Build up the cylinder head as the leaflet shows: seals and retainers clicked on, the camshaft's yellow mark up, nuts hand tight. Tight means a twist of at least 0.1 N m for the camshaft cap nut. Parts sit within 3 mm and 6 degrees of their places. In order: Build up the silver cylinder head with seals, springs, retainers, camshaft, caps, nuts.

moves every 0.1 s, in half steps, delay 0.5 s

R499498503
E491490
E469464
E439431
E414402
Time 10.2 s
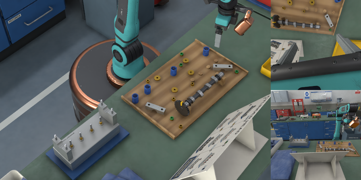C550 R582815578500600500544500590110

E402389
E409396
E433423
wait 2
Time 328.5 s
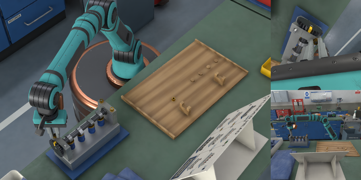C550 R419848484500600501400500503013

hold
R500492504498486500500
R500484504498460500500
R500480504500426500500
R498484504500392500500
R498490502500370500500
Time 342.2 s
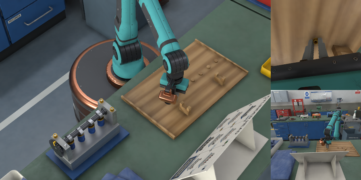C550 R534883552500600500592500461012

R499446503
R499458503
hold
hold
hold
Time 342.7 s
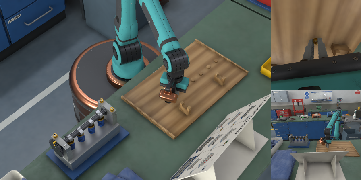C550 R535880552500600500592500461013

hold
R499480503
R499458503
R494420500
R484390494500494500500
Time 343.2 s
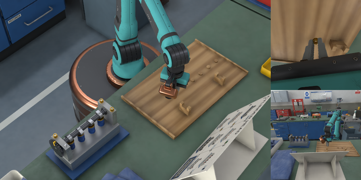C550 R535874552500600500592500461013

R466376480500478500500
R446380464500460500500
R427402449500442500500
R413424437500428500500
R404450430500418500500
R400466428500414500500
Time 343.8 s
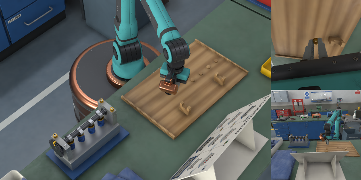C550 R534865552500600500592500462013

R399474427498412500500
R399478425498410502500
R400480426498410502500
R399482426499410502500
R399482429500412500500
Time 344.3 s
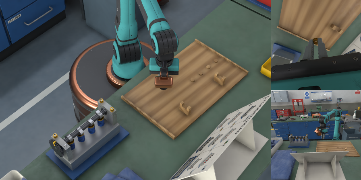C550 R521846542500600500600500498013

R400482430500412500500
R398480431500412500500
R398482431499412501500
R400482429498410501500
R399482428498410501500
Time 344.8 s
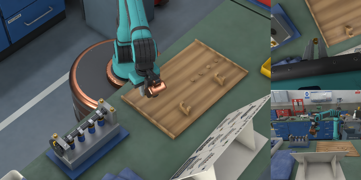C550 R501842527500600500583500555013

R400480428500410500500
R400480427501412502500
R399480427500412502500
R399480428500412502500
R401480428500412500500
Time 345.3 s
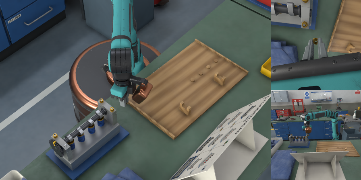C550 R482839513501600500538500593013

R399482428500412500500
R399482426500412500500
R396482426499412502500
R392488420499420502500
R404494427499436502500
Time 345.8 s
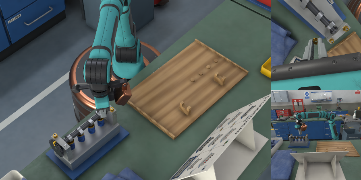C550 R462836498501600500478500598013

R433498450500460500500
hold
R487496495
hold
hold
